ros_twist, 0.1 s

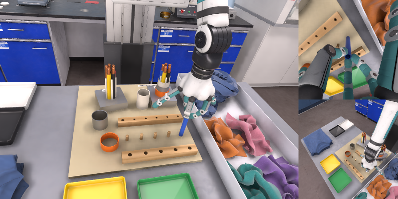R 581 113 130, 0 0 -100, 100 0 0, 10, tips 0 -14 146, 107 -35 135, 7 10 147, -7 10 146, -107 -35 135. Camera 995 -156 548, -74 23 -63, 21 97 11

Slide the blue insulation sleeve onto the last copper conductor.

twist: {linear: {x: -0.003, y: 0.003, z: 0.049}, angular: {x: 0.00, y: 0.00, z: 0.00}}
gripper: {position: 0.000}
thumb: {thumb_x: 0.000, thumb_y: 0.000, thumb_z: 0.000}
index: {index_x: -0.017, index_y: 0.005, index_z: 0.014}
middle: {middle_x: 0.000, middle_y: 0.000, middle_z: 0.000}
ring: {ring_x: 0.000, ring_y: 0.000, ring_z: 0.000}
little: {little_x: 0.017, little_y: 0.005, little_z: 0.015}
